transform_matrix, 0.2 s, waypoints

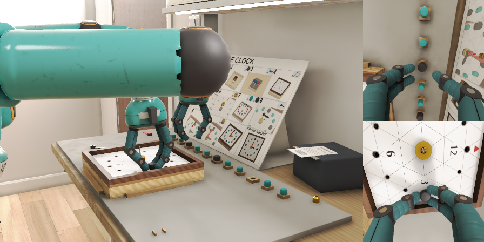R 435 -82 60, 7 0 -100, 100 -1 7, 10, tips 0 -13 145, 12 14 146, -12 13 146. L 646 110 55, -7 0 -100, 100 -1 -7, 30, tips 0 24 146, 12 -23 146, -12 -23 146. Base. Camera 121 -825 337, 46 86 -22, 88 -47 -1
right matrix: 0.009 0.998 0.069 0.435 1.000 -0.010 0.004 -0.082 0.005 0.069 -0.998 0.060; gripper: 0.010; thumb: 0.000 -0.013 0.145; index: 0.012 0.014 0.146; middle: -0.012 0.013 0.146
left matrix: 0.009 0.997 -0.074 0.646 1.000 -0.009 -0.001 0.110 -0.002 -0.074 -0.997 0.055; gripper: 0.030; thumb: 0.000 0.024 0.146; index: 0.012 -0.023 0.146; middle: -0.012 -0.023 0.146
base: 0.000 0.000 0.000

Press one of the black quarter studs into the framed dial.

right matrix: 0.009 0.998 0.069 0.435 1.000 -0.010 0.004 -0.082 0.005 0.069 -0.998 0.061; gripper: 0.000; thumb: 0.000 -0.009 0.143; index: 0.012 0.009 0.144; middle: -0.012 0.011 0.145
left gripper: 0.031
